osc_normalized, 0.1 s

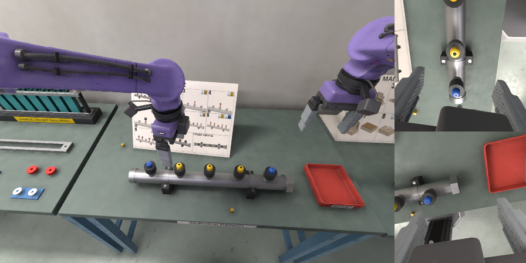R 502 -304 288, 0 0 -100, 0 -100 0, 94. L 443 98 231, 0 0 -100, -99 17 0, 91. Base. Head 5 46. Camera 130 6 627, 69 6 -72, 8 -100 0

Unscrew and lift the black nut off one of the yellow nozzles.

[0.000, 0.000, 0.000, 0.000, 0.000, 0.000, -1.00, 0.003, 0.001, -0.012, 0.000, 0.001, -0.069, -0.87, 0.000, 0.000, 0.000, 0.000, 0.000]
